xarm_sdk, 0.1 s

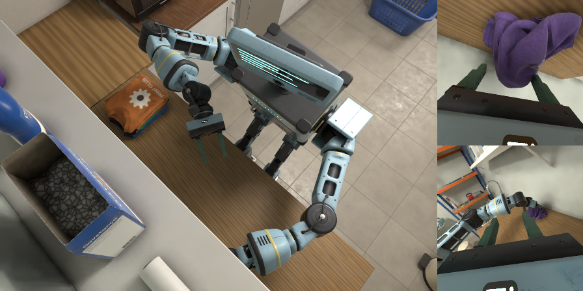R 465 19 1291, 49 84 -21, 84 -53 -13, 51. L 785 297 1013, 65 17 -74, -25 97 0, 96. Base. Camera 701 238 2134, -29 -26 -92, -69 73 2
right.set_servo_cartesian([464.7, 19.3, 1291.4, -147.3, -75.6, 26.1])
right.set_gripper_position(395)
left.set_servo_cartesian([785.4, 296.9, 1013.4, 180.0, 41.9, -165.6])
left.set_gripper_position(744)
base.move(0.0, 0.0, 0.0)

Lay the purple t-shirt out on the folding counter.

right.set_servo_cartesian([464.3, 19.5, 1291.5, -147.3, -75.6, 26.1])
left.set_servo_cartesian([799.5, 299.3, 998.4, 180.0, 42.1, -165.6])
base.move(-0.1, -0.1, 0.0)
